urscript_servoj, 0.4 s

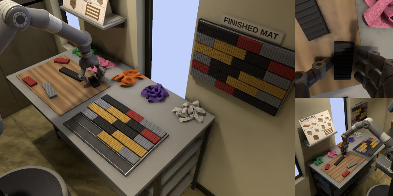R joints -17 49 4 84 -20 49 13, 681 210 41, 9 -1 -100, 100 -3 9, 53, tips 0 -40 176, 30 37 178, 0 37 178, -30 37 178. Torso joints 730. Base. Camera 292 -976 955, 42 62 -66, 83 -55 1
servoj([-0.2985, 0.8624, 0.0612, 1.4631, -0.3451, 0.8604, 0.2289])
rq_move(165)
set_thumb([0.000, -0.040, 0.176])
set_index([0.030, 0.037, 0.178])
set_middle([0.000, 0.037, 0.178])
set_ring([-0.030, 0.037, 0.178])
set_torso([0.730])
set_base([0.000, 0.000, 0.0000])

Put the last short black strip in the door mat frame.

servoj([-0.2987, 0.8658, 0.0609, 1.4637, -0.3436, 0.8536, 0.2310])
rq_move(213)
set_thumb([0.000, -0.017, 0.171])
set_index([0.030, 0.022, 0.176])
set_middle([0.000, 0.023, 0.176])
set_ring([-0.030, 0.023, 0.176])
set_base([0.000, 0.000, -0.0001])
